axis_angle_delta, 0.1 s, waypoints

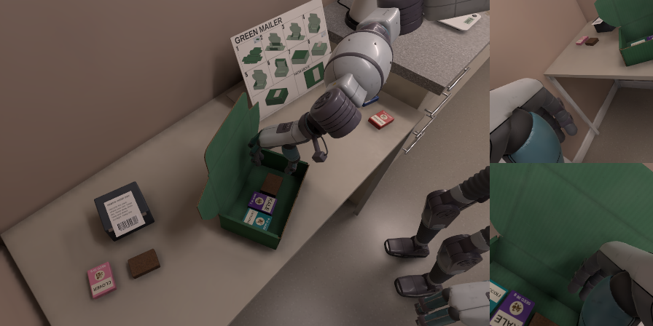R 790 17 925, 0 0 -100, 92 -38 0, 67, tips 21 14 153, 30 102 155, 5 102 155. L 481 401 957, 7 1 -100, -99 -13 -7, 47, tips 21 -25 153, 30 -91 155, 6 -92 155. Base. Camera 870 528 1628, 0 -59 -81, -100 0 0

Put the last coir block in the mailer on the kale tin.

right position: 0.0 0.0 -0.1; rotation: -0.46 0.73 0.50 0.3; gripper: 6.7; thumb: -0.1 0.0 0.0; index: 0.0 0.0 0.0; middle: 0.0 0.0 0.0
left position: 0.3 0.1 0.3; rotation: 0.80 -0.45 -0.40 0.2; gripper: 4.7; thumb: 0.0 0.0 0.0; index: 0.0 0.0 0.0; middle: 0.0 0.0 -0.1
base: 0.0 0.0 0.0
